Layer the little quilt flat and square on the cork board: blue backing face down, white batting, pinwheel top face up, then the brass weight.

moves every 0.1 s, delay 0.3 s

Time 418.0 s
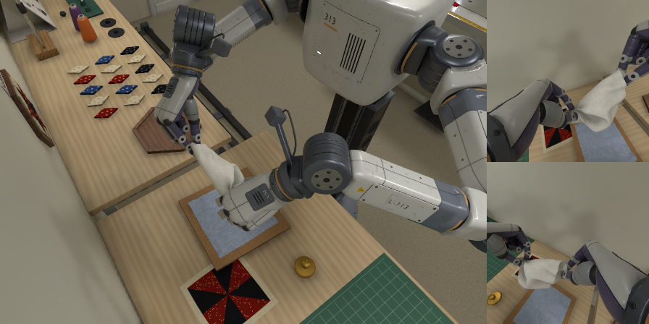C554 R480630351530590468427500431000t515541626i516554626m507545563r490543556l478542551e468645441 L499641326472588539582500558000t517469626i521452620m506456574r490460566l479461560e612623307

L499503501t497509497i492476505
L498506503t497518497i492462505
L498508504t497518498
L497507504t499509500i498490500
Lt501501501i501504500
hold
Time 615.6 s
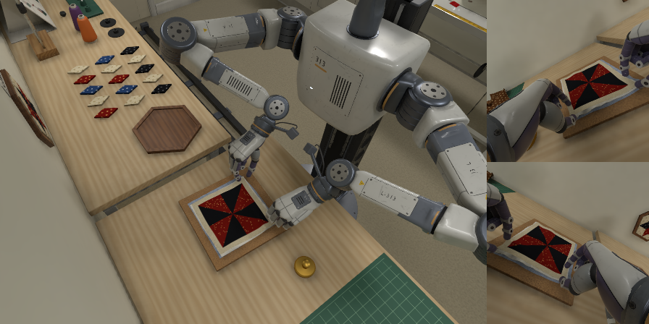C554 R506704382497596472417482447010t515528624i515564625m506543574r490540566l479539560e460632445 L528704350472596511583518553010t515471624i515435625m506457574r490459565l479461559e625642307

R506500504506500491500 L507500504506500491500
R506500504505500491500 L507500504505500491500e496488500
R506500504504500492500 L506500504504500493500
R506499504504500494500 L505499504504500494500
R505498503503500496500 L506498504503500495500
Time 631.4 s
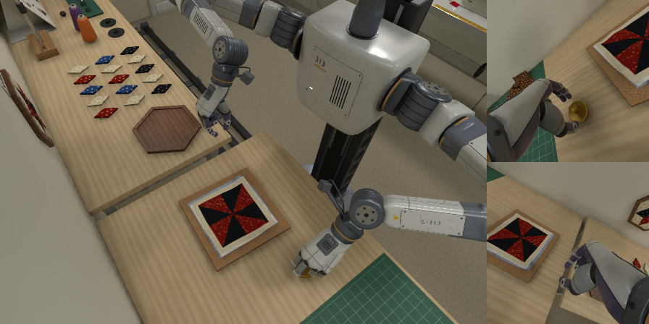C554 R488679405522597488418512443010t515528624i515564625m506543574r490540566l479539560e459623499 L547705318498600501581502559052t515484624i523417625m506416626r490459565l479461559e647636313

Lt500496500i500501500m500501500r500500499l500500499
Lt500501500r499500500l501500500
Lt500501500i500501500m500501500
hold
Lt500496500i500505500m500505500
L500499499501500498500i500505500m500506500r501500500
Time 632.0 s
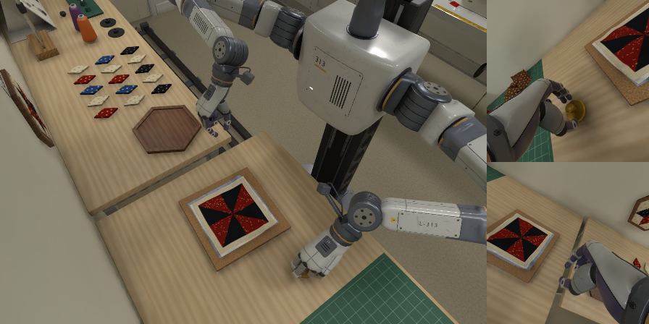C554 R488679405523597488418512443010t515528624i515564625m506543574r490540566l479539560e459623499 L547707318498600501580502559044t515483624i524424625m506423626r490460566l479461560e646637313

Lt500496500i500505500m500506500
L500499499t500496500i500505500m500506500
Lt500496500i500505500m500506500
Lt500496500i500505500m500506500
Lt500496500i500506500m500506500
Lt500496500i500506500m500506500
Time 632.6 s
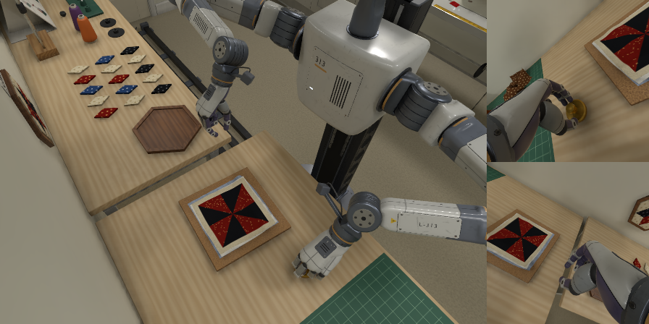C554 R488679405523597488418512443010t515528624i515564625m506543574r490540566l479539560e459623499 L547707318499600502581500559029t515476624i524432626m506433626r490460566l479461560e646636313

Lt500495500i500500499m500506500
Lt500495500m500506499
Lt500495500i500498500m500501499
Lt500498499i500502500m500502499
Lt500494498i499505499m500505498r500500498l500500498
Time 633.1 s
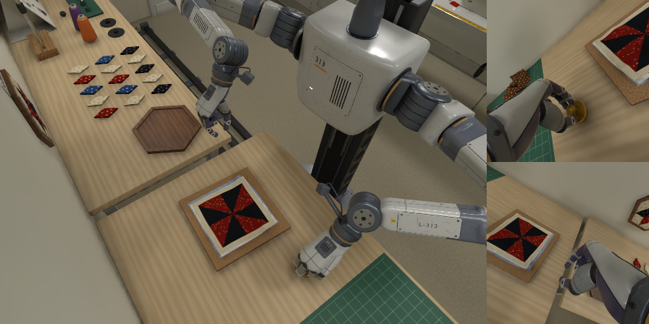C554 R488679405523597488418512443010t515528624i515564625m506543574r490540566l479539560e459623499 L547707317499600501580500559018t515471624i524436625m506440626r491460566l479461560e646636313

Lt501490497i499506499m500507497r500500497l500500497
Lt501492497i499504499
Lt500494498i500502499m500505498r500500497l501500497
Lr500500497
Lm500504499l501499498
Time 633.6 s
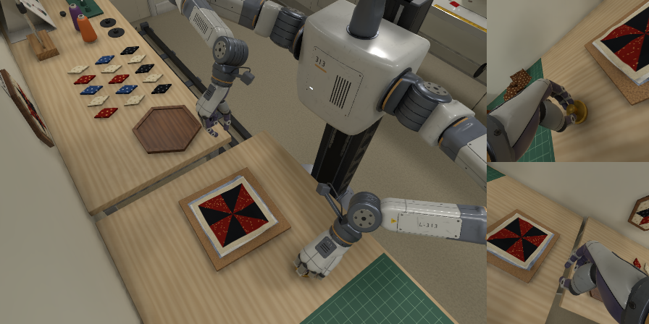C554 R488679405523597488418512443010t515528624i515564625m506543574r490540566l479539560e459623499 L547707317499600501580500559015t515469624i523438625m506441625r491460564l479461557e646636313

Lr499500497l500500498
hold
Lr500499497l500499498
L500499500
hold
Lr499499499l500499499
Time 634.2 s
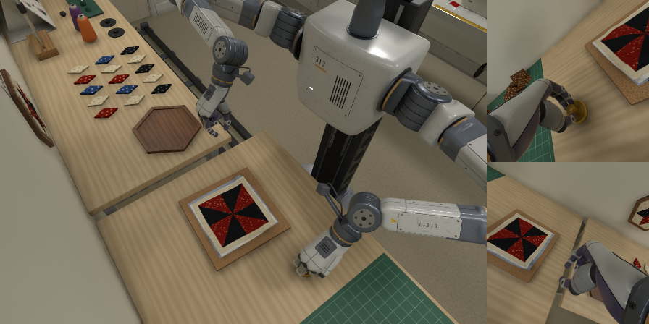C554 R488679405523597488418512443010t515528624i515564625m506543574r490540566l479539560e459623499 L547707318499600501580500559015t515470624i524437625m506442626r490460559l479460553e646636313

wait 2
L499497500r500498499
L499494500
L500490500
L501488500
L500489501t501496500
L499490501i500501500r500500501
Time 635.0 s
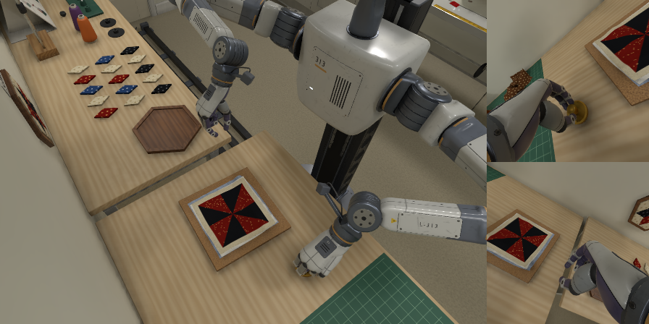C554 R488679405523597488418512443010t515528624i515564625m506543574r490540566l479539560e459623499 L547705317499600501580500559012t515468623i524437625m506444625r490457556l479459552e646636313

L498490501t500502502i500501501m500503501r500503510l500502508
L498491502t500499501
L498493502t500498501i500502501m500504501
L498496502t500496500i500503500m500502500
Lt500496500i500504500
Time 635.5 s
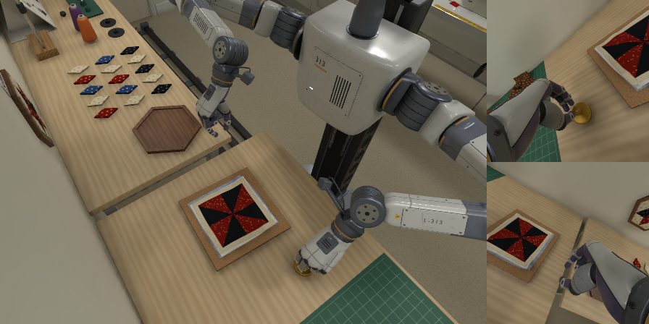C554 R488679405523597488418512443010t515528624i515564625m506543574r490540566l479539560e459623499 L546700318499600501580500559007t515465624i523440625m506447625r490460562l479460556e646635313

Lt500495500i500505500
Lt500496500i500504500
Li500505500
Lt500497499i500501500m500502499
Lt500500499i500498500m500500499
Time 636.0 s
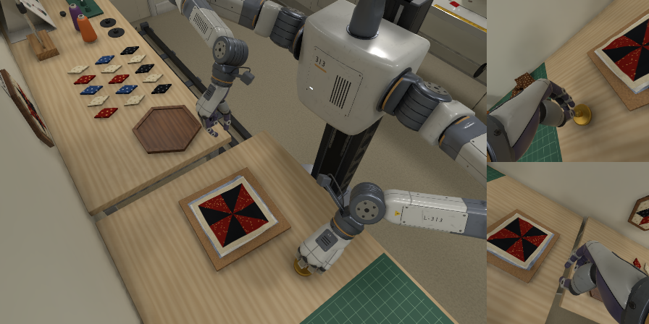C554 R488679405523597488418512443010t515528624i515564625m506543574r490540566l479539560e459623499 L546699318499600501580500559000t516459625i524446625m506449626r490460566l478461559e646634313

Lt499510500i501489500m500490500
Lt499520500i500481500m501483500
Lt500522500i500481500m500478500
Lt500515500
Lm499492500
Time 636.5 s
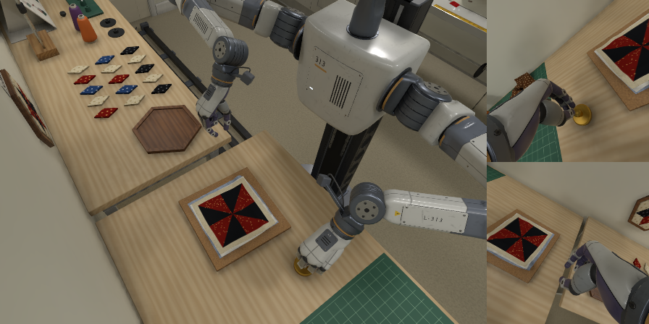C554 R488679405523597488418512443010t515528624i515564625m506543574r490540566l479539560e459623499 L546699318499600501581500559007t515464624i524440625m507443625r490460566l478461559e646634313

Li500498500
Lm500499500
hold
hold
L501500500
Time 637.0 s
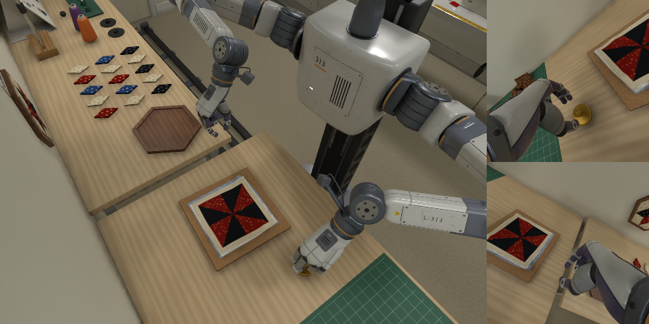C554 R488679405523597488418512443010t515528624i515564625m506543574r490540566l479539560e459623499 L546699318499600501581500559044t515483624i524424625m506424625r490460566l478461559e646634313

L502500501
L503502502
L502504502
L501507501
L500509500
L501508500
hold
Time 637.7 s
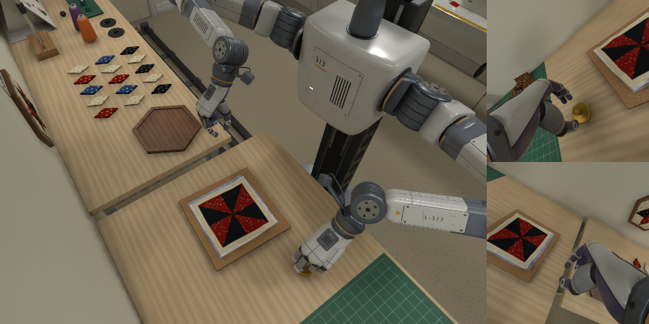C554 R488679405523597488418512443010t515528624i515564625m506543574r490540566l479539560e459623499 L547700319499600501581500559044t515483625i524424625m506424625r490460566l478461559e647635313

L500501500
hold
hold
hold
L500502500
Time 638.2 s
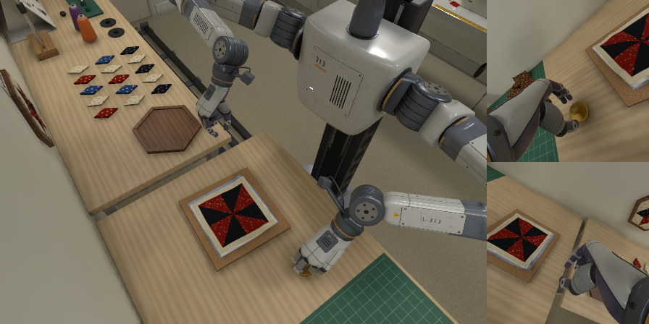C554 R488679405523597488418512443010t515528624i515564625m506543574r490540566l479539560e459623499 L547702319499600501580500559044t515483625i524424625m506424625r490460566l478461559e646636313

L500504500
L500507500
L500508500
L501509501
L501509500
L500508500
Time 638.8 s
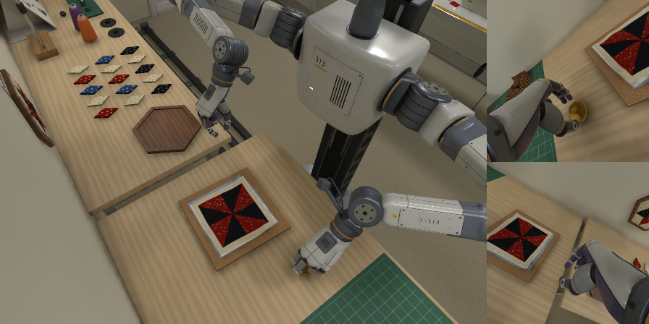C554 R488679405523597488418512443010t515528624i515564625m506543574r490540566l479539560e459623499 L547705319499600501581500559044t515483625i524424625m506424625r490460566l478461559e646636313

L500508500
L500506501
L500504500
L500502500499500500500
hold
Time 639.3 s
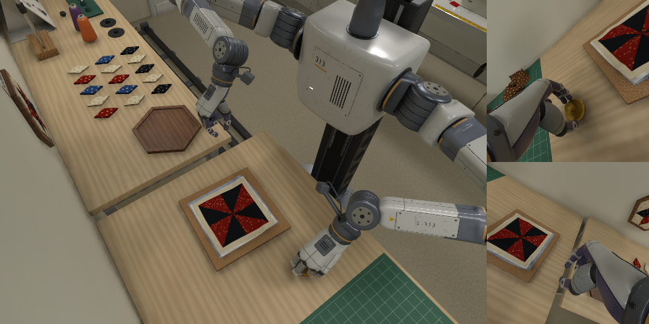C554 R488679405523597488418512443010t515528624i515564625m506543574r490540566l479539560e459623499 L547709319499600502581500559044t515483625i524424625m506424625r490460566l478461559e645637313

L500500500
hold
hold
L498500500t500494500i500505500m500505500
L497500499
Lt500495500i500505500m500505500
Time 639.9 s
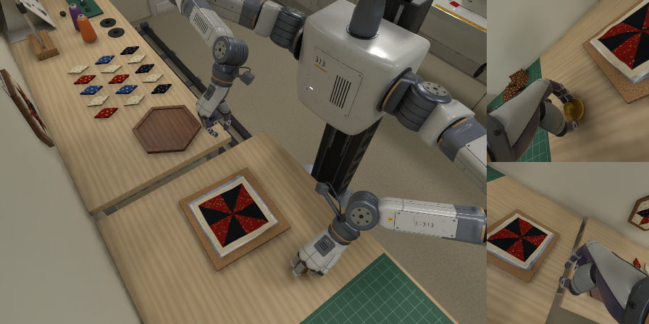C554 R488679405523597488418512443010t515528624i515564625m506543574r490540566l479539560e459623499 L547709319499600501581500559044t515483625i524424625m506424625r490460566l478461559e645638312

Lt500495500i500505500m500505500
Lt500496500i500505500m500505500
Lt500495500i500505500m500505500
Lt500495500i500505500m500505500
Lt500495500i500506500m500505500
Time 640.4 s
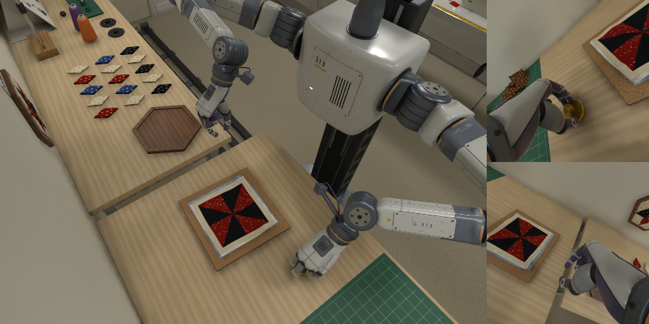C554 R488679405523597488418512443010t515528624i515564625m506543574r490540566l479539560e459623499 L546709319499600501581500559027t515475625i524432626m506432625r490460566l478461559e644637312

Lt500495500i500506500m500505500
Lt500495500i500506500m500505500
Lt500495500i500502500m500505500
Lt500496499i499503499m500502499
Lt501488496i498507497m500504497r500499498l501500498
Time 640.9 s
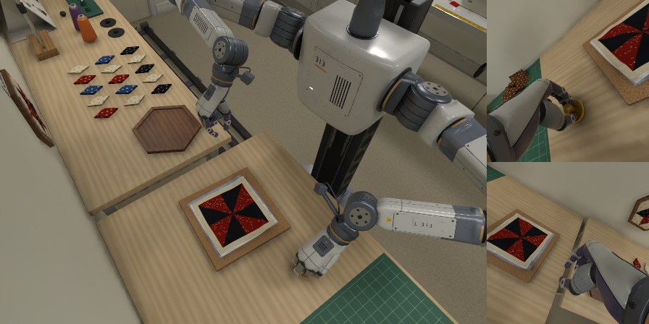C554 R488679405523597488418512443010t515528624i515564625m506543574r490540566l479539560e459623499 L546709319499600501581500559013t515468625i524440626m506440626r490460566l478461559e644637312

Lt502481493i498511496m499507496r500500497
Lt502479492i498512496m499508496r500500497l501500497
Li498512496m499509496r500500497
Lt502484495i498510497m500508497r500500497l500500498
L500498500t501488496i498509497m500506498r500500497l500500498
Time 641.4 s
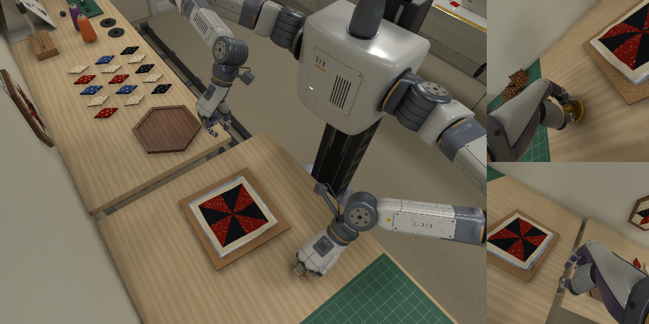C554 R488679405523597488418512443010t515528624i515564625m506543574r490540566l479539560e459623499 L546709319499600501581500559008t515464624i524441625m506442625r490460564l479461557e644638312

L500497500r500500497l500500498
L499496500r500499497l500499498
L499495500r500499497l500499498
L499495500
L500495500r500499498l500499498
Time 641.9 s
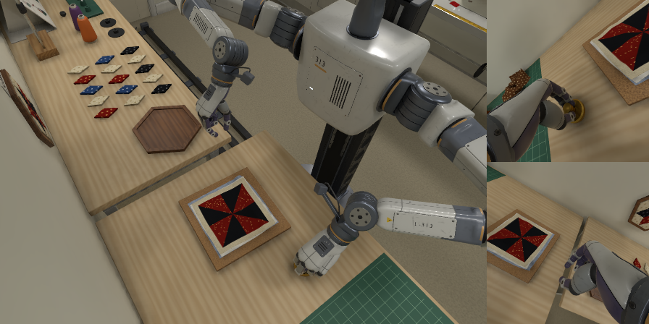C554 R488679405523597488418512443010t515528624i515564625m506543574r490540566l479539560e459623499 L546708319499600501581500559008t515465624i524441626m506442625r490459559l479460553e644637312

L500495500t502485495i498510497m500506497
L500495500t502483494i498511496m500507497r500499499l500499499
L500496500t502481493i497512496m500508496r499499499
Lr499498499
hold
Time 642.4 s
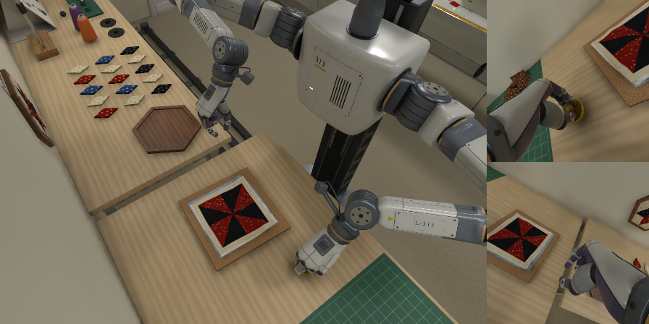C554 R488679405523597488418512443010t515528624i515564625m506543574r490540566l479539560e459623499 L546706319499600501580500559007t515465624i525442626m506442625r490458556l478458551e644637312

Li498512495
hold
L500498501
L499494501
L498490501
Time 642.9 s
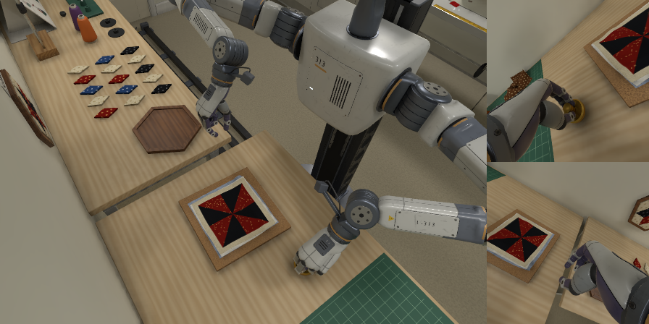C554 R488679405523597488418512443010t515528624i515564625m506543574r490540566l479539560e459623499 L546706318499600501580500559007t515465624i525442625m506442625r490457556l478458551e645637312

L495485502
L493483504
L490485507
L490489509e487491496
L487492512
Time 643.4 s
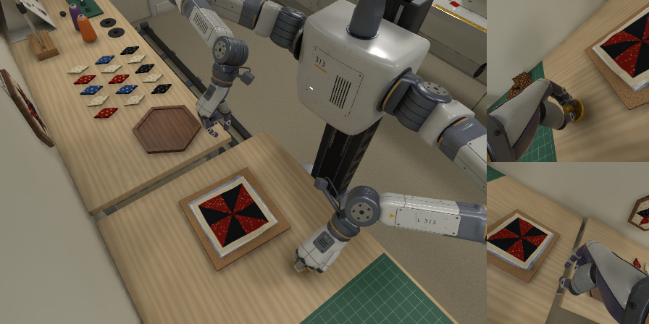C554 R488679405523597488418512443010t515528624i515564625m506543574r490540566l479539560e459623499 L544701319499600501581500559007t515465624i525442625m506442625r490457556l478458551e644635312

L484493513
L482495515
L481495515
L481496515e472491496
L480497514
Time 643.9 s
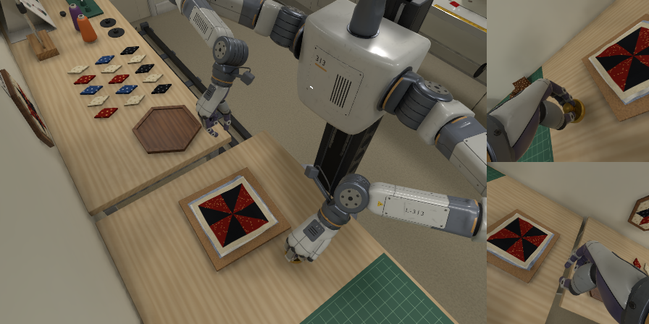C554 R488679405523597488418512443010t515528624i515564625m506543574r490540566l479539560e459622499 L537698325499600501581500559007t515464624i525442625m506442625r490457556l478458551e634632310

L481498514
L481499513
L482499513
L482499514
L482499514
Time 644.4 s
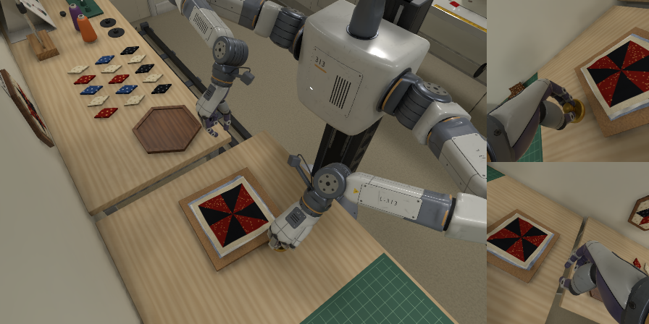C554 R488679405523597488418512443010t515528624i515564625m506543574r490540566l479539560e459623499 L528697332500600501580500559007t515464624i525442625m506442625r490457556l478458551e620629308

L482499514t504481493e474495501
L483499514
L483499514
L482499513
L482499512
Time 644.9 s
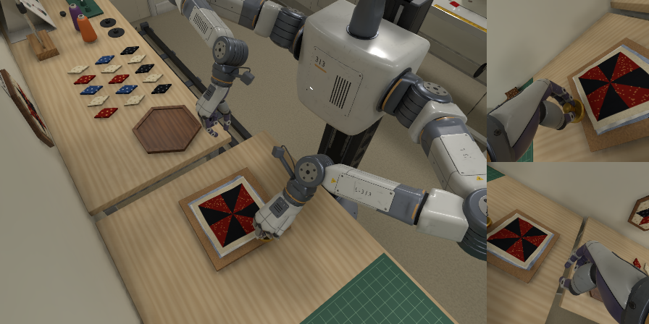C554 R488679405522597488418512443010t515528624i515564625m506543574r490540566l479539560e459622499 L519697338500600501581500559007t515464624i525442625m506442625r490457556l478458551e607627308

L483499513
L483499513e477497505
L483499513
L482500513
L483500514t502481493i496513495m500508496
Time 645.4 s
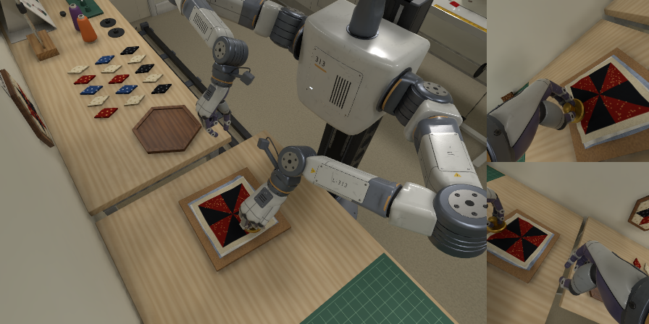C554 R488679405523597488418512443010t515528624i515564625m506543574r490540566l479539560e459622499 L511697345500600501581500559007t516464624i525442625m506443625r490457556l478458551e596627310

L483501514
L483502515e477500509
L482505515i498512496
L486507512
L491508507
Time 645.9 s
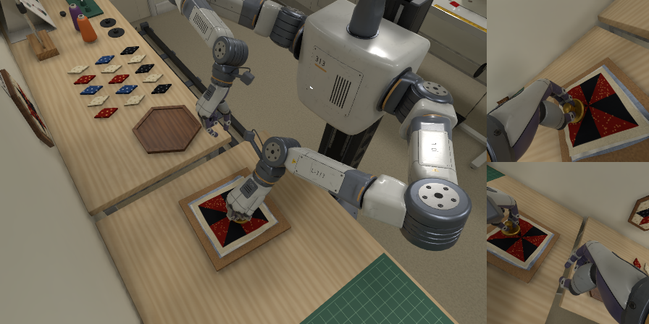C554 R488679405523597488418512443010t515528624i515564625m506543574r490540566l479539560e459623499 L502698351500600501580500559007t516464624i524442625m506443625r490457556l478458551e584627313

L497508503
L499507501i497513495
L500504501
hold
hold
